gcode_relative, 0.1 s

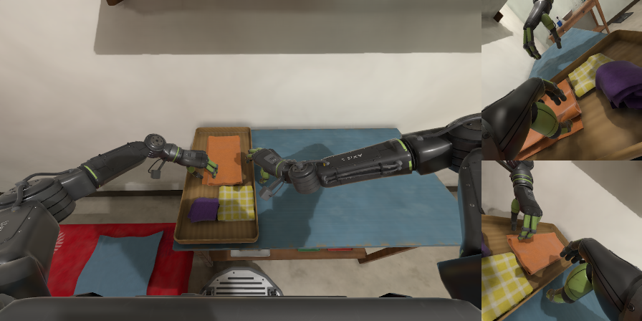R 467 -51 892, 28 19 -94, 77 54 34, 71, tips 15 3 124, 21 90 125, 4 90 125, -13 90 122, -27 91 109. L 493 136 816, 1 -27 -96, -2 96 -27, 38, tips 15 -21 124, 24 -75 125, 6 -74 125, -10 -40 65, -22 -39 59. Base. Head 0 51. Camera 99 1 1410, 62 0 -78, 0 -100 0

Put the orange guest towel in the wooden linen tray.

T1 G91 G1 X0.0 Y0.0 Z0.0 A0.0 B0.0 C0.0 S70.8
T2 G91 G1 X0.0 Y-0.5 Z-3.3 A0.0 B0.0 C0.0 S34.5
T2 M100 (thumb) 0.0 -6.6 -0.8
T2 M100 (middle) 0.0 2.1 -0.6
T2 M100 (ring) 0.0 -1.0 -0.2
